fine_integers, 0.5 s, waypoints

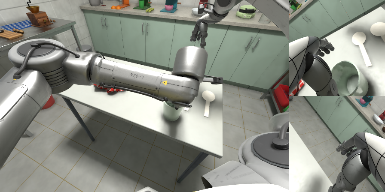R 609 -500 270, 0 0 -100, 94 -34 0, 104, tips 9 -10 133, 25 112 135, 7 113 135, -11 113 131. L 430 -306 151, 0 0 -100, -86 50 0, 104, tips 7 25 126, 25 -127 126, 7 -128 126, -12 -128 122. Head -21 45. Camera 130 -33 522, 65 -25 -71, -36 -93 0
60883,-49960,26965,-25735,-18004,27,10370,876,-996,13307,2490,11224,13492,653,11268,13534,-1139,11308,13135,42987,-30641,15111,-15672,27224,1,10370,687,2549,12623,2478,-12721,12550,692,-12793,12612,-1159,-12805,12199,-3719,7874

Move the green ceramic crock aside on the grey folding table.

60873,-49952,27042,-25734,-18001,31,10370,877,-993,13309,2491,11221,13493,655,11266,13535,-1140,11305,13136,43077,-30550,7354,-15687,27234,-2,10370,726,2565,12623,2467,-12735,12589,685,-12796,12606,-1152,-12784,12215,-3719,7873
